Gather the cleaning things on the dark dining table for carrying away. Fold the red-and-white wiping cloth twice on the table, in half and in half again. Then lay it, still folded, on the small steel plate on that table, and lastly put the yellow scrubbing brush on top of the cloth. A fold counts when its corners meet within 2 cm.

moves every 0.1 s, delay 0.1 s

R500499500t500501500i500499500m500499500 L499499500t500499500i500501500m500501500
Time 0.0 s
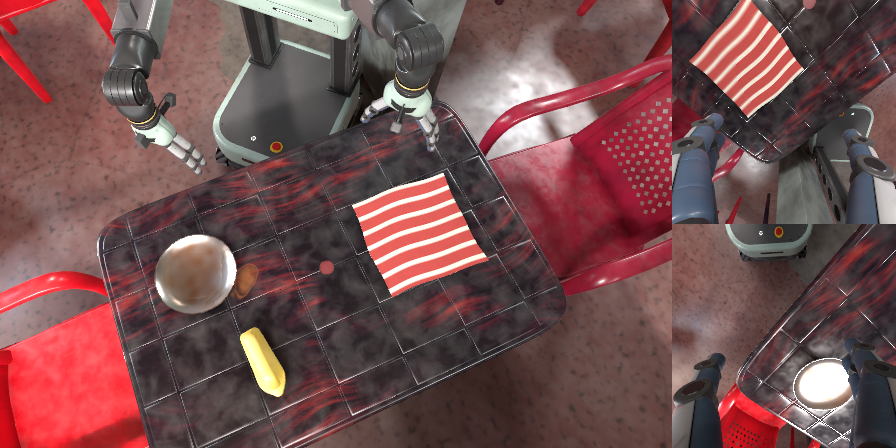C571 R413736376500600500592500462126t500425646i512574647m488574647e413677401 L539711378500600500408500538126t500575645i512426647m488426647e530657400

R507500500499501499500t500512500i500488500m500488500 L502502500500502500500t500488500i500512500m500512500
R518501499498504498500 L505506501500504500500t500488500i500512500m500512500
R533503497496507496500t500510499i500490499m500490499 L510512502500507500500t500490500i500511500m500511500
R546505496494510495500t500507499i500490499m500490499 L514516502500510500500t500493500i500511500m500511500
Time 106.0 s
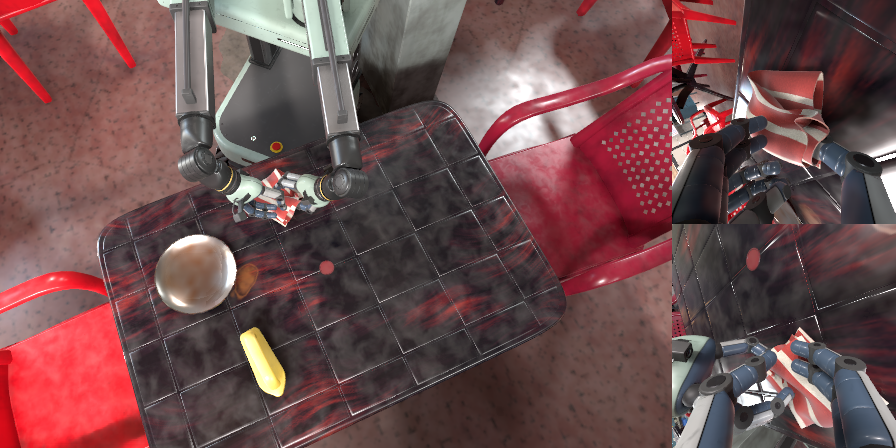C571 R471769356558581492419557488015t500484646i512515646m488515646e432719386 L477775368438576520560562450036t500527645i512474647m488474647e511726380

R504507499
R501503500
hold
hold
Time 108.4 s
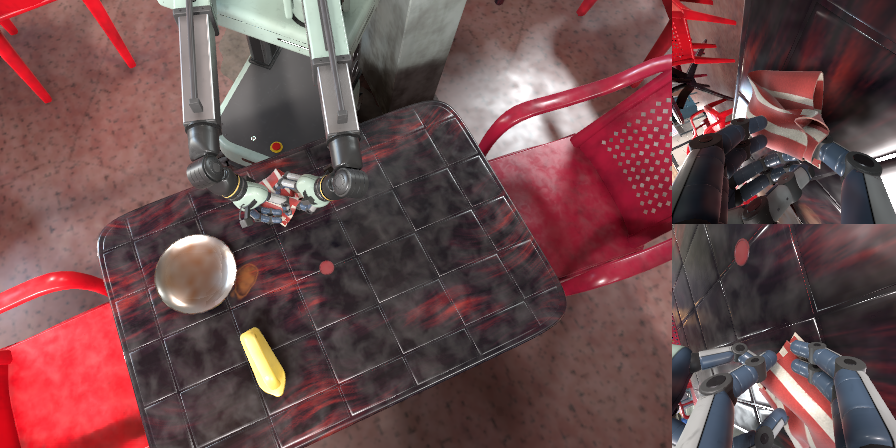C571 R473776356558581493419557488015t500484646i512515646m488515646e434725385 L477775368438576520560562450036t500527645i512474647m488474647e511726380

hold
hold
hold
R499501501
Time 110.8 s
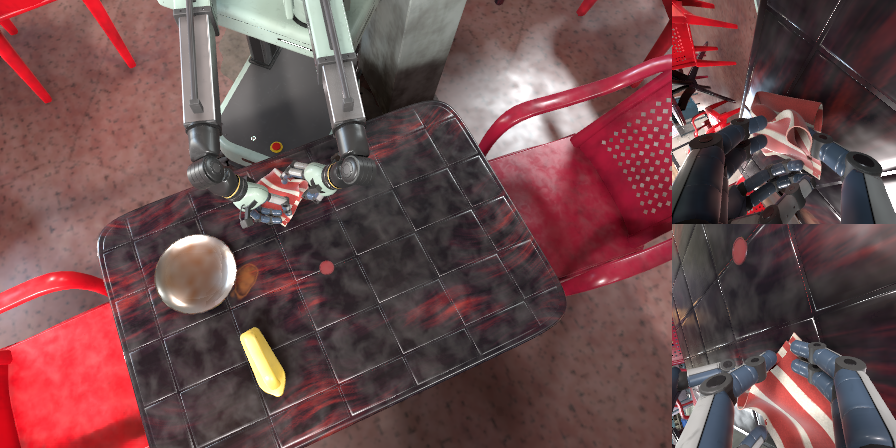C571 R473777356558581493419557488015t500484646i512515646m488515646e434726385 L481774374438576520560562450036t500527645i512474647m488474647e514725386

L513500493
L514498493
L512495494
L510493495
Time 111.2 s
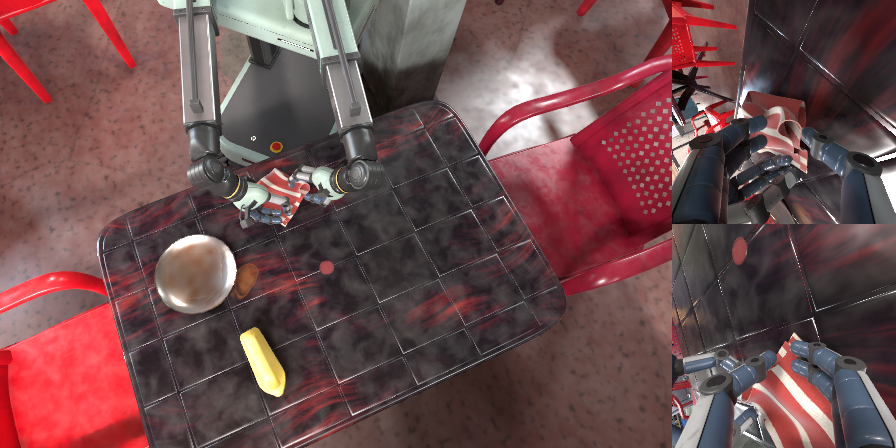C571 R473777356558581493419557488015t500484646i512515646m488515646e434726385 L486774372438576520560563450036t500527645i512474647m488474647e518726384

L506494497
hold
Rm500504502 L500499500
hold
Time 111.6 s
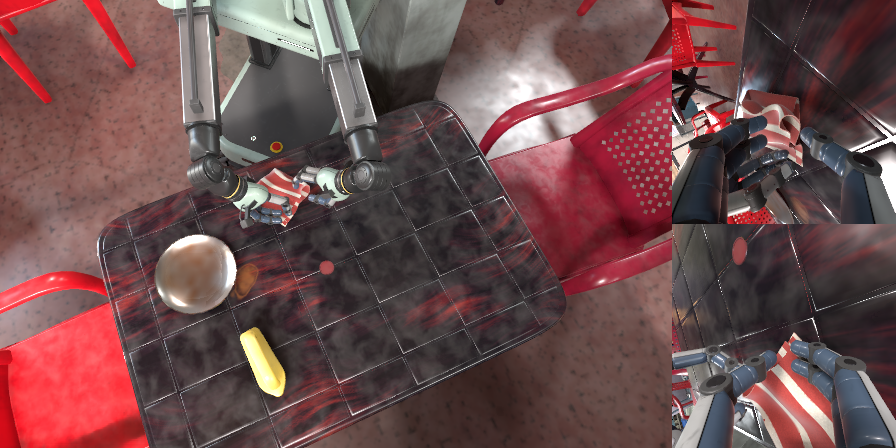C571 R473777356558581493419557488015t500484646i512515646m488515646e434726385 L488772371438576520560562450036t500527645i512474647m488474647e520724382

hold
hold
Rm500505501
hold
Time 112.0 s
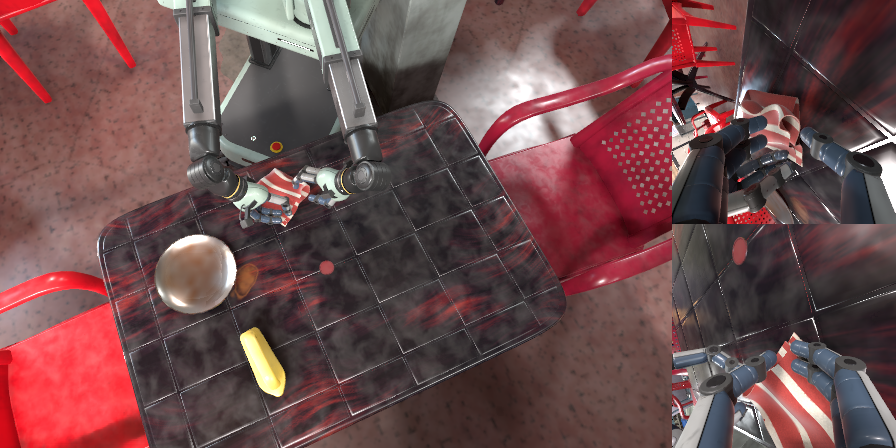C571 R473777356558581493419557488015t500484646i512515646m488515647e434725385 L488772370438576520560562450036t500527645i512474647m488474647e520724382

L499499501
hold
hold
L499499500
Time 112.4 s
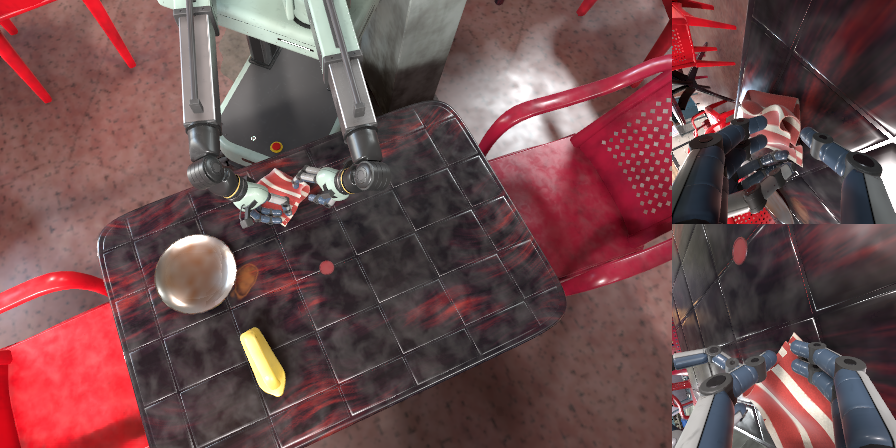C571 R473777356558581493419557488015t500484646i512515646m488515647e434726385 L488772371438576520560562450036t500527645i512474647m488474647e520724383

hold
R500499500 L499498500t500502500i500498500m500498500
R499492500 L500493500501498499500
R499484499 L500487500501496498500
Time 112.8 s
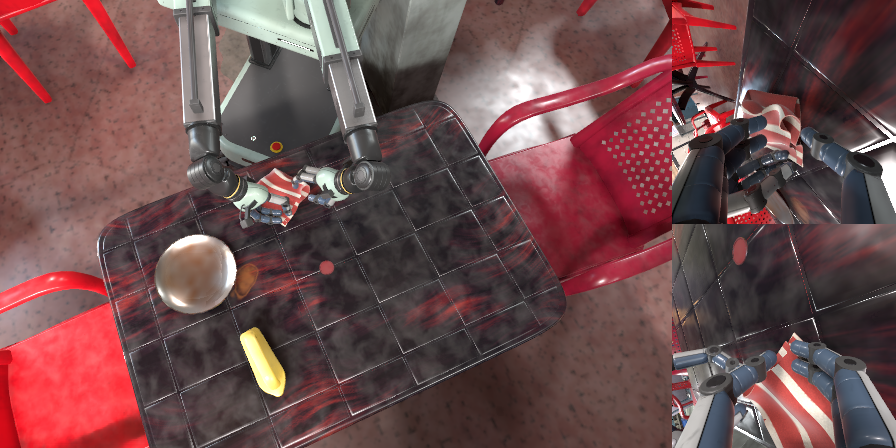C571 R473776356558581493419557488015t500484646i512515646m488516647e434725385 L488772371438576520560562450038t500528645i512473647m488473647e520724383

R496473499 L499479501502493497500
R493467499t500494500i500506500m500504499 L498475501502492496500t500506500i500495500m500494500
R486469502499502498500t500482500i500518500m500514499 L497478501502490496500t500512500i500488500m500488500
R480475505499504497500t500474500i500527500m500523499 L496484501503488495500t500511500
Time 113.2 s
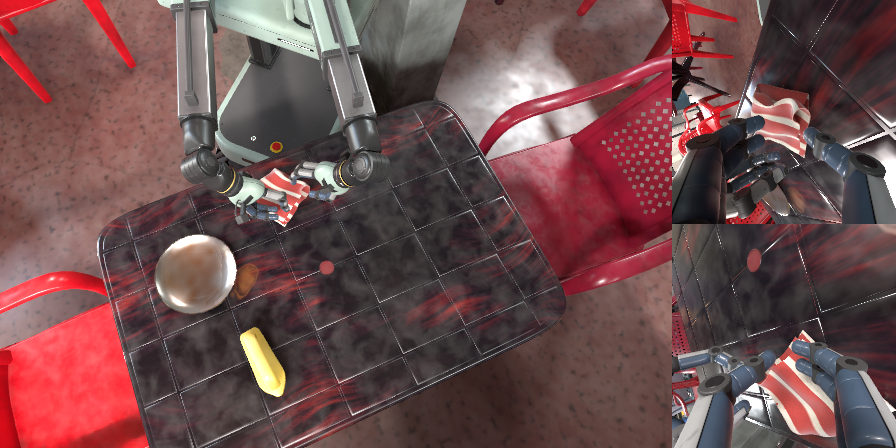C571 R471767356558581493419557488023t500480646i512518646m488521647e433719385 L488765371440578517566561457045t500532645i512470647m488469647e519718384

R472483510498508495500 L494491501504485494500
R466487513497511493500 L492495501504483493500
R459489515497513492500 L491497501504482493500
R456489517497514492500 L490498502504482492500
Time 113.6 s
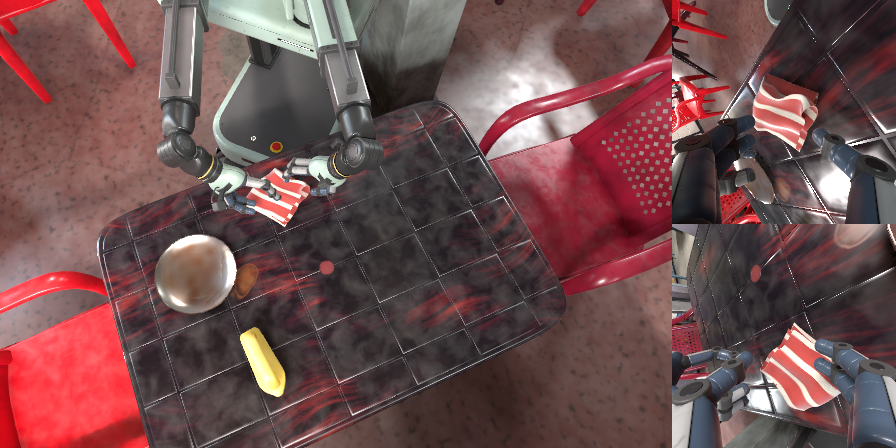C571 R459761360563576482423563497069t500457646i512542647m488542647e419715396 L485762371444582508579556476063t500541645i512461647m488461647e515713390

R454489518497514492500 L490498502504482492500
R453489518497514492500 L490498501505482492500
R453489518497513492500 L490498501505481492500
R454490517497513492500 L490498501505481492500
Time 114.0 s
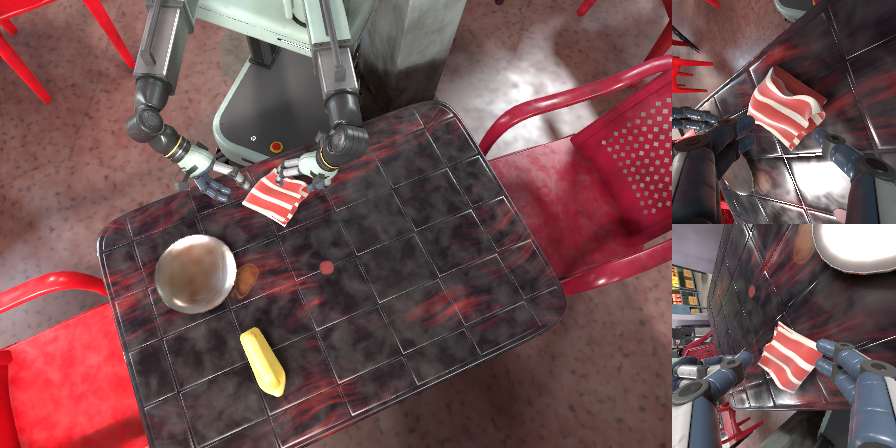C571 R442757366566568468430571507069t500456646i512543646m488543647e404715410 L482762371452588501588548499063t500541645i512460647m488461647e508710395

R455493517497513492500 L489499502504481492500
R456496518497514492500 L489499501504482492500
R459501518497514492500 L488500502504482492500
R461506518497514492500 L487501502504482492500
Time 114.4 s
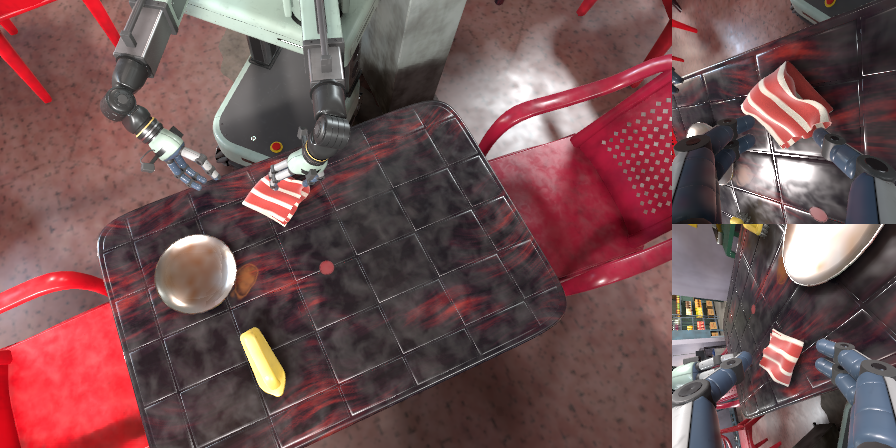C571 R427755371566561456438577515069t500456646i512543646m488543647e394717421 L479762371460592496590540520063t500541645i512460647m488461647e502708398

R462509517497514492500 L487502502504481492500
R463510517497513492500 L486502501505481493500
R464511517498513492500 L486501502505482493500
R464511517498514493500 L486501502505482492500
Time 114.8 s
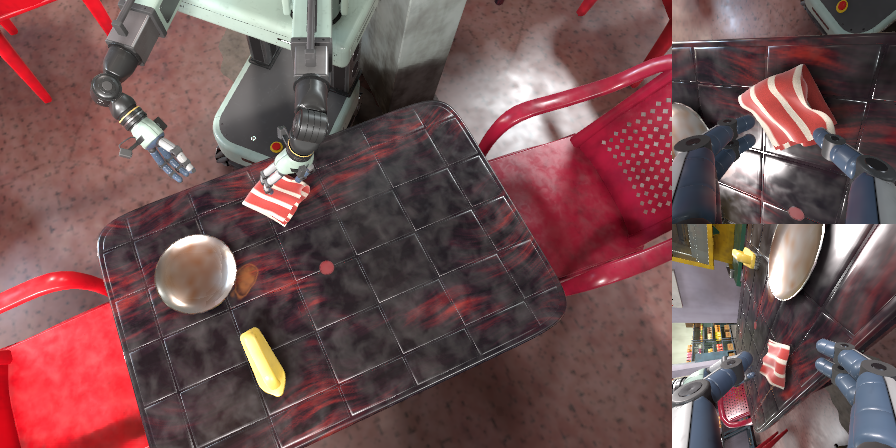C571 R413758377563552442450584521069t500456646i512543646m488543647e384723434 L474763372470595494585529543063t500541645i512460647m488461647e494707400

R464511517497514493500 L486501502504482492500
R465511517497514492500 L487502501504481492500
R468510515497513492500 L488502501504481492500
R472509513497513493500 L489502501505482492500
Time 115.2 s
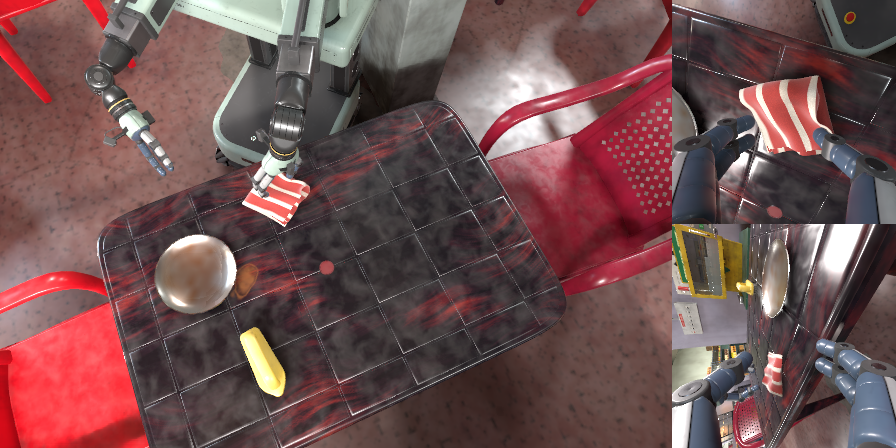C571 R400762383556544430463589526069t500456646i512543646m488543647e377730447 L470764372482598494575518564063t500541645i512460647m488461647e484706401

R475511512497513493500 L490502501504483493500
R476514512498513493500 L490503501504484494500
R479521512498512493500 L491506502504485494500
R482527511498511494500 L491508502504486494500
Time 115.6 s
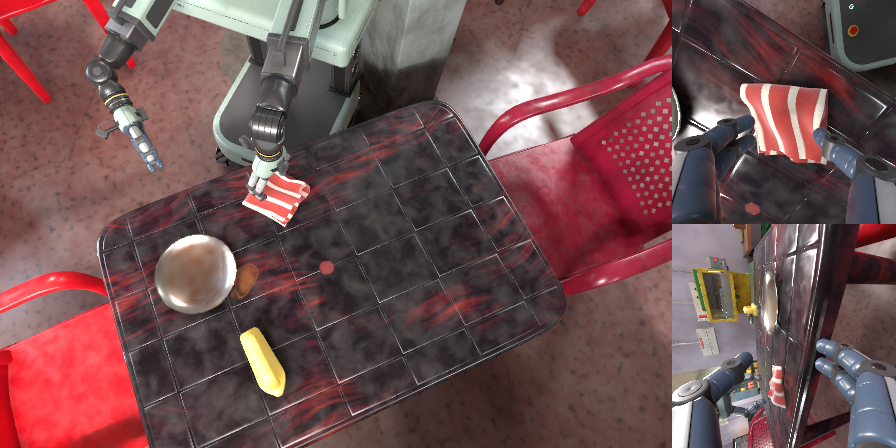C571 R390767388547536419477593528069t500456646i512543646m488543647e373739458 L466765373493600497559507581063t500541645i512460647m488461647e475707399

R487527509498510494500 L493508501503487494500
R491522507498509495500 L495506500503489495500
R496513504499506497500 L498503500502493497500
hold
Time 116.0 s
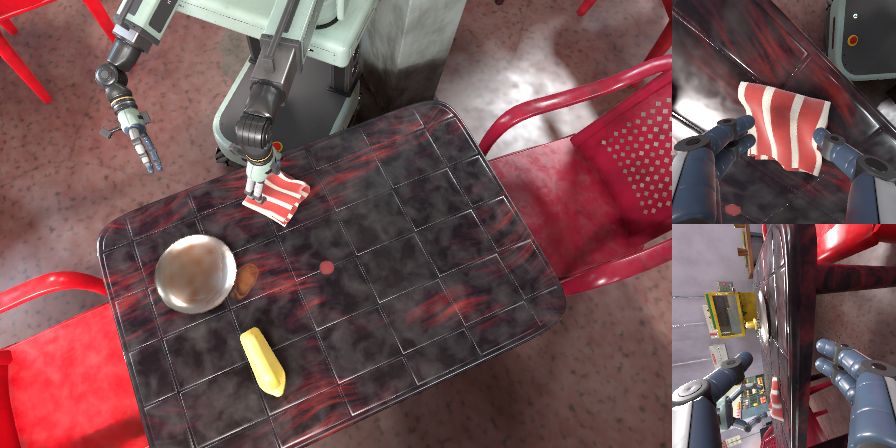C571 R386776390540530413487595527069t500456646i512543646m488543647e374748463 L464768373500600500547500588063t500541645i512460647m488461647e470709397

hold
hold
hold
hold
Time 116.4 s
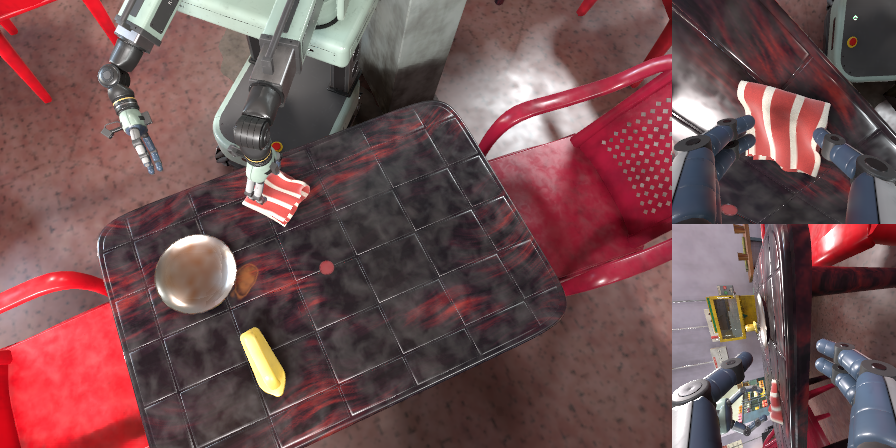C571 R386776390539531413487595528069t500456646i512543646m488543647e374748463 L464768373500600500546500589063t500541645i512460647m488461647e470709397

hold
R501499499
hold
hold
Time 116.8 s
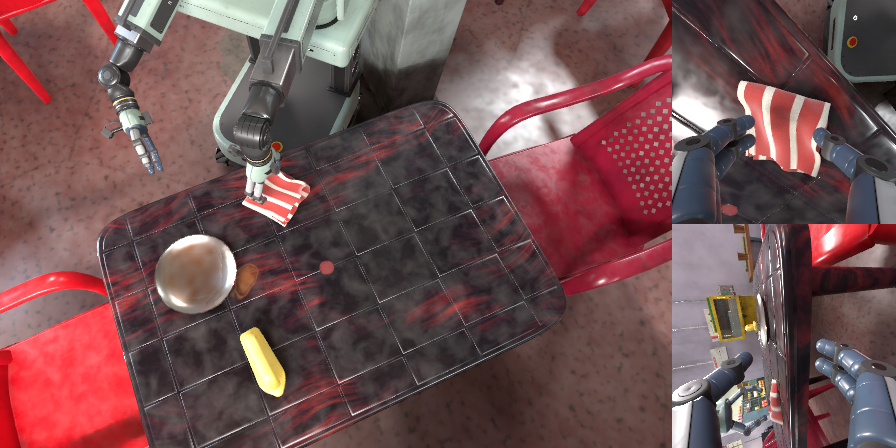C571 R386776390539531413487595528069t500456646i512543646m488543647e374748463 L464768373500600500547500589063t500541645i512460647m488461647e470709397

hold
L499504500
L499509499t500498500i500501500m500501500
L499514498t500496500i500504500m500503500
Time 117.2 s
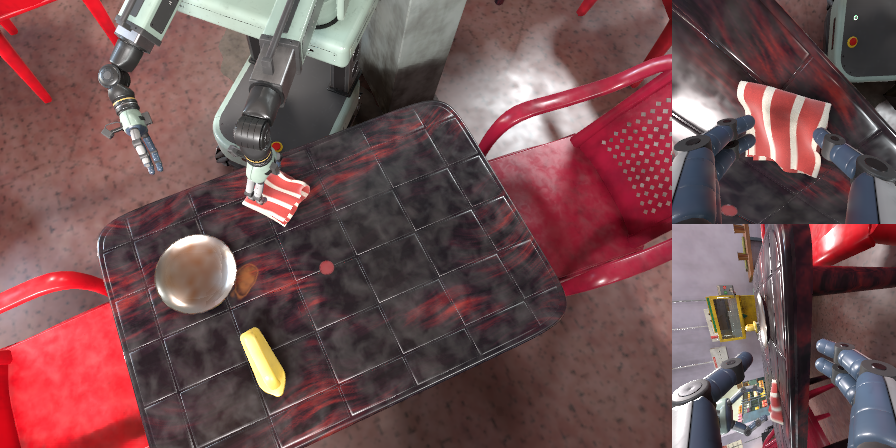C571 R386776390539531413487595528069t500456646i512543646m488543647e374748463 L464769373500600500547500589063t500541645i512460647m488461647e470709397

L499516498t500498500i500502500m500502500
L499516499t500498500i500503500m500503500
L499514499t500498500
L500511500t500499500i500501500m500501500
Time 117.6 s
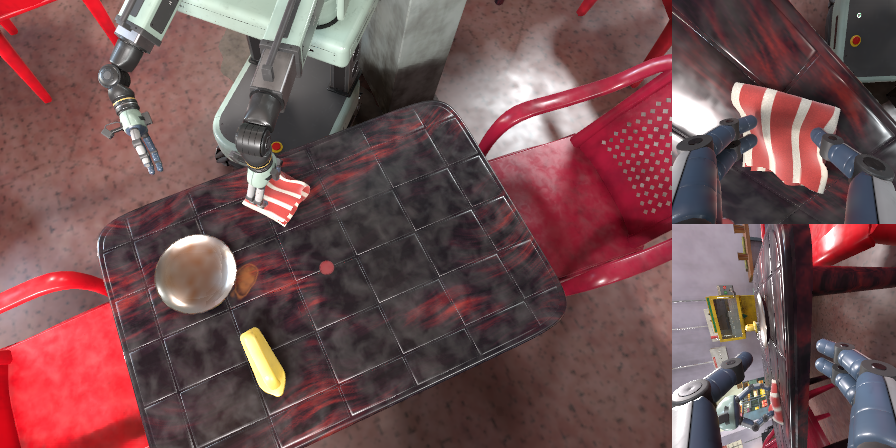C571 R386776390539531413487595528069t500456646i512543646m488543647e374748463 L464775372500600500547500589057t500538646i512464647m488463647e470715397

L500508500
L500505500
L500504500
hold
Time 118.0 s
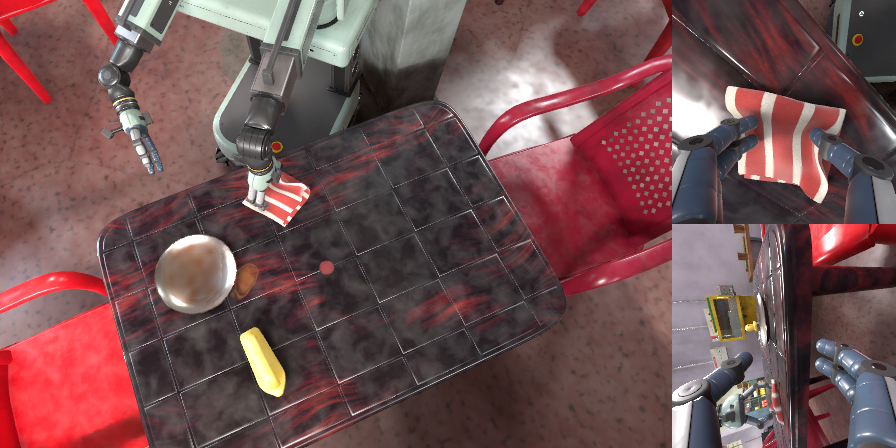C571 R386776390539531413487595528069t500456646i512543646m488543647e374748463 L464778372500600500547500588056t500537646i512464647m488464647e470717397

L500501500
hold
hold
hold
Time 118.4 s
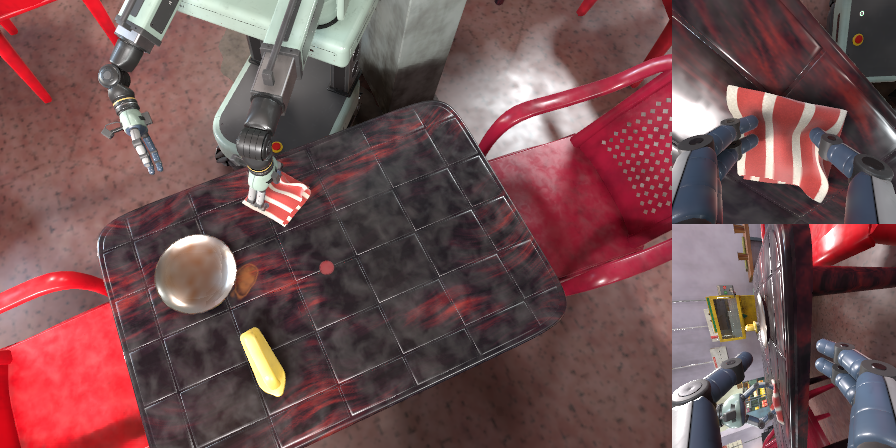C571 R386776390539531413487595528069t500456646i512543646m488543647e374748463 L464778372500600500547500588056t500537645i512464647m488464647e470717397

hold
L500501500i500500499
hold
L500502500
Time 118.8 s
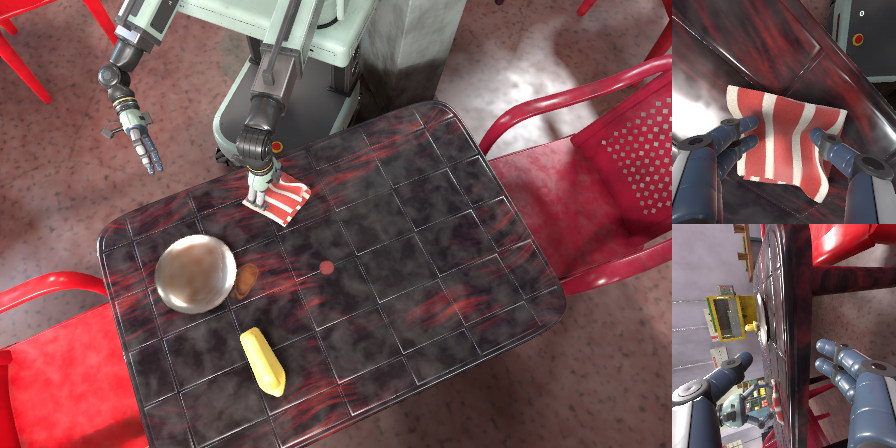C571 R386776390539531413487595528069t500456646i512543646m488543647e374748463 L464778372500600500547500588056t500537645i512464646m488464647e470717396

L500502500500499500500
L497502500500496500500
L495501499500492500500i500500501
L491501499500486500500
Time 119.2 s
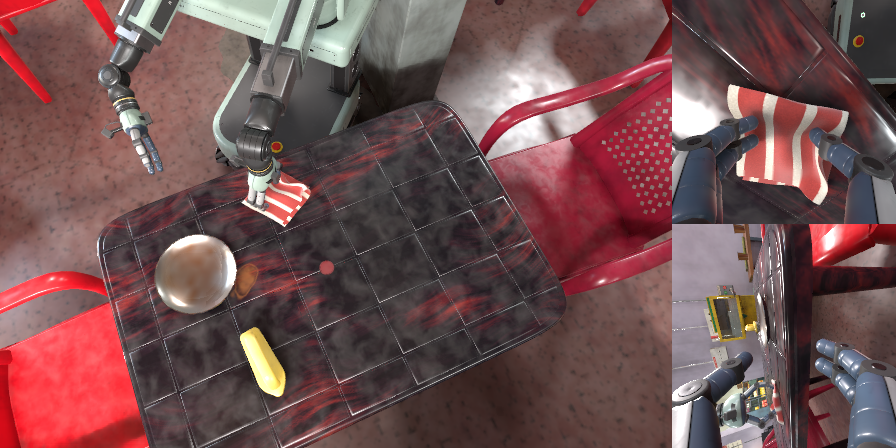C571 R386776390539531413487595528069t500456646i512543646m488543647e374748463 L463779372500600500544500590055t500537645i512464646m488464647e469717396

L488502498500482500500
L486502498500479500500
L486502497500479500500
L486502497500479500500
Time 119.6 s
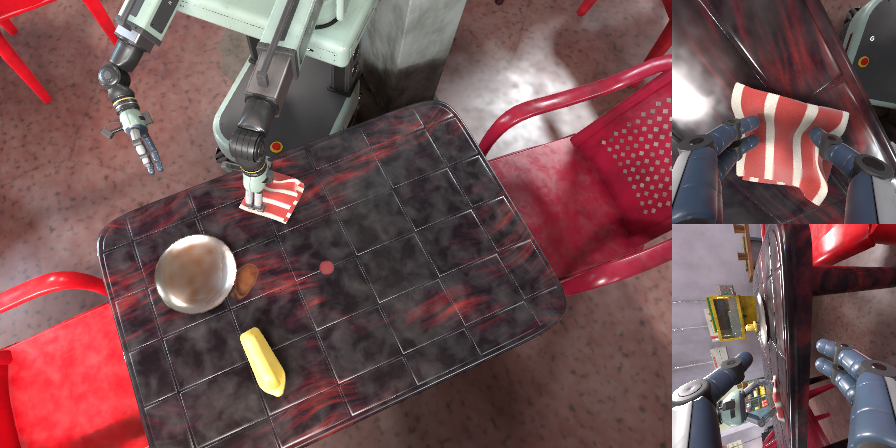C571 R386776390539531413487595528069t500456646i512543646m488543647e374748463 L459779372500600500523500597055t500537645i512465646m488464647e466717396

L486502497500479500500i500498501
L485502498500478500500
L485502498500478500500i500497501
L485502498500479500500
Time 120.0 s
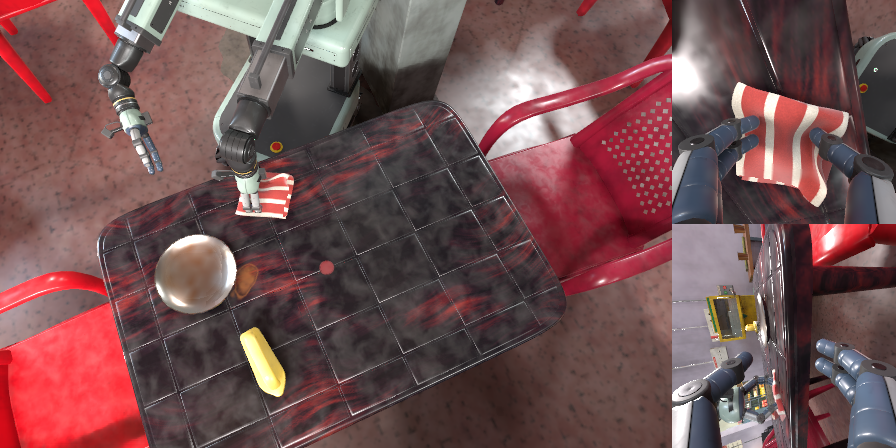C571 R386776390539531413487595528069t500456646i512543646m488543647e374748463 L454779371500600500493500600055t500537645i512465647m488464647e461717395

L486502497500479500500
L486503498500479500500i500497500
L486503498501478500500
L486503498501478500500
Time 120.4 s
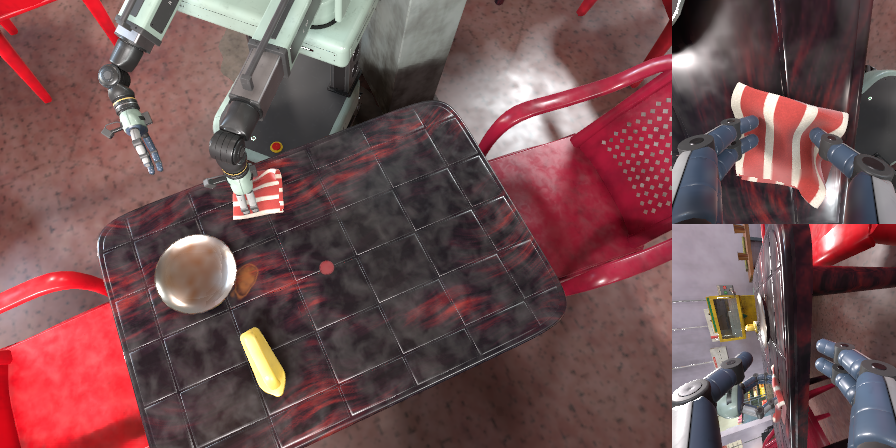C571 R386776390539531413487595528069t500456646i512543646m488543647e374748463 L449779370500600499467501594056t500537645i512464647m488463647e457717394

L485503497501478500500
L485503497500479500500m500501500
L485503498500479501500
L486503498500479501500t500501501
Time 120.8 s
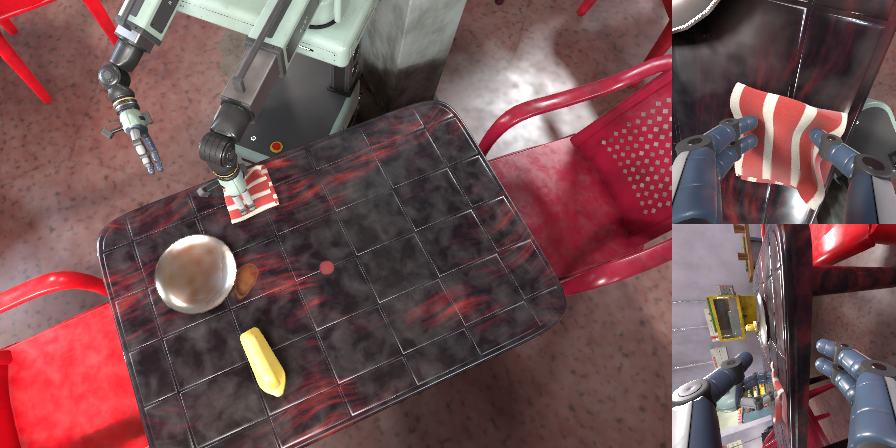C571 R386776390539531413487595528069t500456646i512543646m488543647e374748463 L444779369501600499443501582057t500537645i512463646m488463647e453718392

L487503498501479501500m500502500
L487503498501479500500
L487503498501479500500t500501500m500503500
L487504499500478500500i500500501
